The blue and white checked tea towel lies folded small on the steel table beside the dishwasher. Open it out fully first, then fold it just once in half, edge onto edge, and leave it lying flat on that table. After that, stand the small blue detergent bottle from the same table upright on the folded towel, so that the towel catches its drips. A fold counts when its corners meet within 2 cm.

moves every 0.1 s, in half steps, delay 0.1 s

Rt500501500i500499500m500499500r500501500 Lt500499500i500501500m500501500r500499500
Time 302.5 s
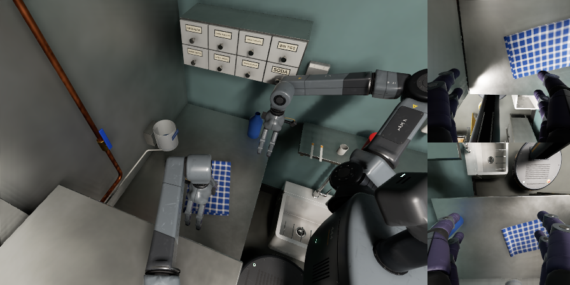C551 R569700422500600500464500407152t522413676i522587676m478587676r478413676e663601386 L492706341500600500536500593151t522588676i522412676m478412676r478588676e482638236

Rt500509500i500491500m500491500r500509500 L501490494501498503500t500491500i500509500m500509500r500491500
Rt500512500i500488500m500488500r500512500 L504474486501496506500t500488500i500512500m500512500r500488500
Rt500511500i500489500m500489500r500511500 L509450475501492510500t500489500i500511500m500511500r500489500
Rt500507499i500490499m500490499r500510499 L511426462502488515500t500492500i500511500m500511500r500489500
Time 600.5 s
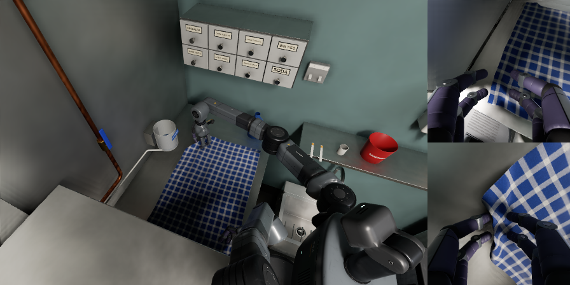C551 R485765469500600500557500418029t522476676i522524676m478525676r478476676e574691412 L517754312439579497498502600044t522532676i522469676m478468676r478532676e517619261

Rt500505500i500496500m500496500r500505500
Rt500505500i500496500m500496500r500505500
Rt500505500i500496500m500496500r500505500
Rt500505500i500496500m500496500r500505500
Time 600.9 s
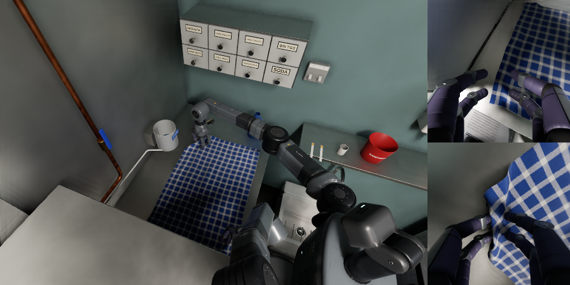C551 R485765469500600500557500418017t522483676i522519676m478520676r478482676e574691412 L517754312439579497498502600044t522532676i522469676m478468676r478532676e517619261

Rt500505500i500496500m500496500r500505500
Rt500505500i500496500m500496500r500505500
Rt500505500i500495500m500496500r500505500
Rt500505500m500496500r500505500
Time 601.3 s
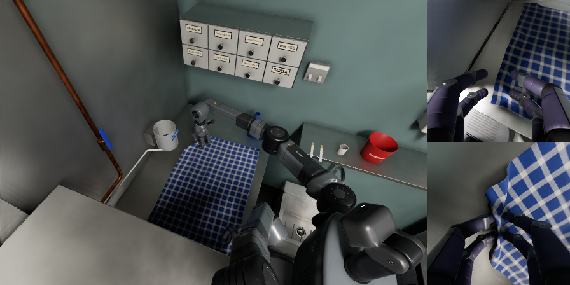C551 R485765469500600500557500418009t522488676i522516676m478516676r478487676e574691412 L517754312439579497498502600044t522532676i522469676m478468676r478532676e517619261

Rt500506500i500495500m500496500r500505500
Rt500506500i500495500m500496500r500505500
Rt500506499i500495500m500496500r500505500
Ri500498499m500495500r500506499
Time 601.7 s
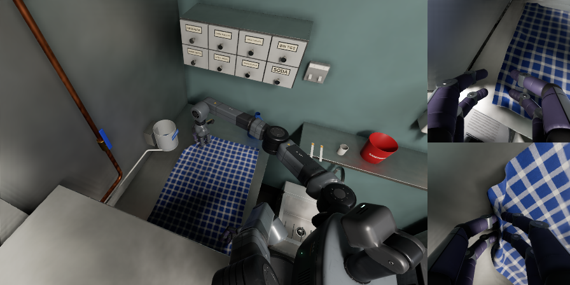C551 R485764469500600500557500418002t522493677i522514677m478513676r478492677e574691412 L517754312439579497498502600044t522532676i522469676m478468676r478532676e517619261

Rt500502499m500494500r500506499
Rm500493499
Rt500507497i500491497m500491496r500510496
Rt500516492i500478490m500478489r500523488
Rt500524487i500467483m500467481r500534479
Rt500525485i500464480m500464478r500537476
Rm500464479r500536477
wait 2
R501496498505500503500
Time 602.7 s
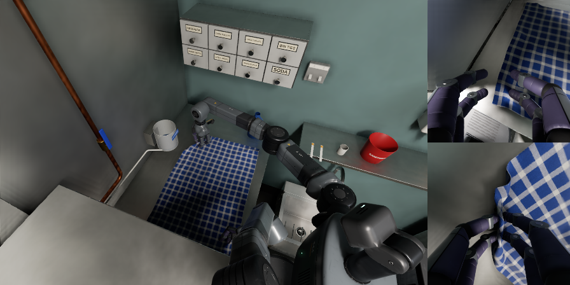C551 R485764469500600500557500418000t522496676i522514676m478512677r478493677e574691412 L517754312439579497498502600044t522532676i522469676m478468676r478532676e517619261

R503486495511500509500
R509472494518500513500
R511460490523500516500
R509456485526500518500
